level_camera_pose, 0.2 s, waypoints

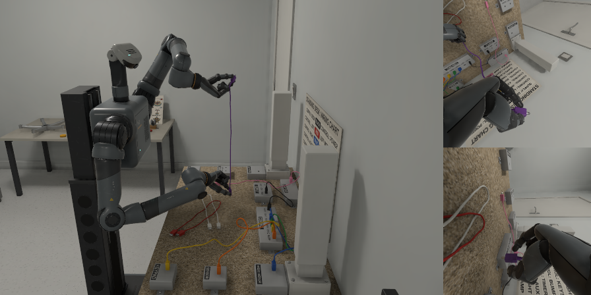R 26 710 1425, 79 62 6, 8 -20 98, 17, tips 16 23 123, 26 69 125, 6 44 75, -13 40 66. L 39 226 1461, 91 -37 16, -34 -92 -22, 3, tips 14 -33 123, 24 -58 125, 6 -45 64, -14 -43 56. Base. Camera 808, 0 34 94, 100 0 0
R506677606579562506508480598017t500500500i500500500m500500500r500500500 L510556615591463516466408478003t500500500i500500500m500500500r500500500 B500500500

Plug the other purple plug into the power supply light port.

R507678606579562506508480598017r500500499 L510557616591463516466408478000t503490497i499510497
